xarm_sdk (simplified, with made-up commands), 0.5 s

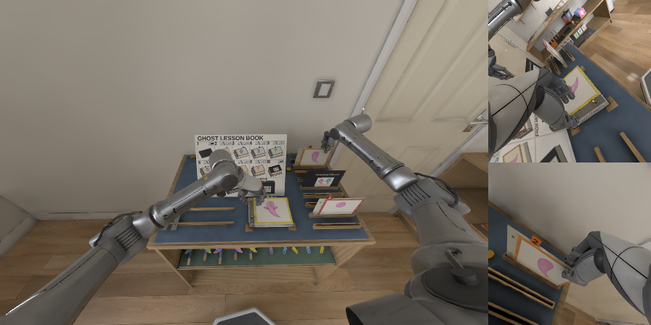R 729 -586 938, 0 0 -100, 98 -18 0, 0, tips 17 41 134, 25 57 136, 7 57 135, -12 57 132. L 518 -128 902, 10 1 -99, 23 97 4, 36, tips 14 -25 134, 26 -77 135, 7 -77 135, -11 -43 71. Base. Head -12 41. Camera 139 -20 1464, 73 -15 -67, -20 -98 0
right.set_servo_cartesian([729.3, -585.8, 937.8, 179.9, 0.2, 79.8])
right.set_gripper_position(0)
right.move_thumb(17.0, 41.2, 134.2)
right.move_index(25.3, 56.8, 135.5)
right.move_middle(7.2, 57.0, 134.7)
right.move_ring(-11.6, 56.6, 132.2)
left.set_servo_cartesian([517.6, -127.6, 902.3, 177.9, 5.4, 166.7])
left.set_gripper_position(293)
left.move_thumb(14.4, -25.0, 133.8)
left.move_index(25.9, -77.0, 135.4)
left.move_middle(6.9, -76.9, 135.1)
left.move_ring(-10.7, -43.4, 71.0)
base.move(0.0, 0.0, 0.0)
head.move(-11.8, 41.5)

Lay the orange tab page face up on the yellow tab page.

right.set_servo_cartesian([729.3, -585.3, 976.9, 180.0, 0.1, 79.6])
right.move_thumb(20.0, 67.3, 124.2)
right.move_index(22.1, 42.9, 129.5)
right.move_middle(6.5, 50.3, 131.6)
right.move_ring(-11.1, 50.8, 130.3)
left.set_servo_cartesian([516.2, -117.1, 913.4, 171.1, 17.6, 160.7])
left.set_gripper_position(296)
left.move_thumb(13.9, -24.9, 133.8)
left.move_index(25.8, -77.1, 135.3)
left.move_middle(6.8, -77.5, 135.1)
left.move_ring(-10.7, -43.0, 70.5)
